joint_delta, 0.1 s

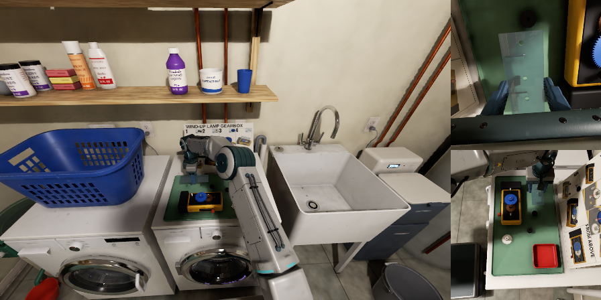R joints -11 59 25 57 -23 68 -55, 685 251 73, -1 0 -100, -100 4 1, 53. Torso joints 536. Base. Camera 12 143 715, 82 -7 -57, -9 -100 0

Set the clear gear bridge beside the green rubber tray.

R485554492444493494494490 B500500500
